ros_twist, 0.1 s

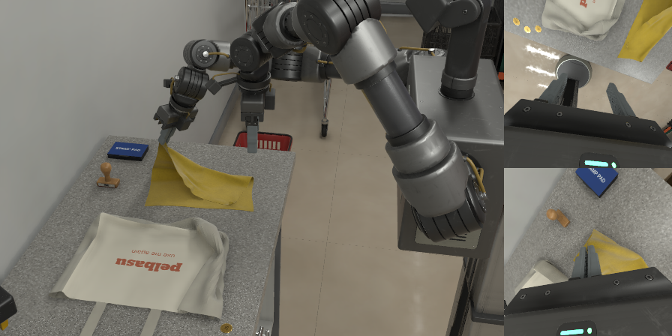R 759 -266 1063, 46 -5 -89, -50 -84 -21, 2. L 455 7 1265, 2 -5 -100, 13 -99 5, 74. Camera 239 1149 1969, 16 -81 -56, -98 -18 -1

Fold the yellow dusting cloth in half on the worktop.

right_twist: {linear: {x: 0.000, y: 0.000, z: 0.000}, angular: {x: 0.00, y: 0.00, z: 0.00}}
right_gripper: {position: 0.006}
left_twist: {linear: {x: -0.004, y: -0.061, z: -0.223}, angular: {x: -0.11, y: -0.05, z: 0.27}}
left_gripper: {position: 0.069}
